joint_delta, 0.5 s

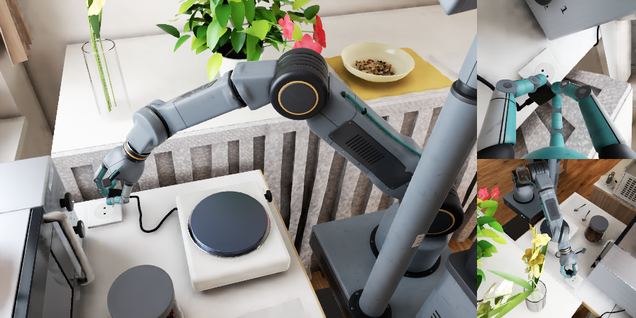R joints -65 44 76 13 29 15, 337 683 76, 12 59 -80, 86 34 38, 20, tips 0 -27 146, 0 -1 143, -22 14 146. Torso joints 330. Camera -365 535 767, 71 -19 -67, -26 -97 0

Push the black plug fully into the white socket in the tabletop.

R492541447490515520485t500516493i497499498m515480489
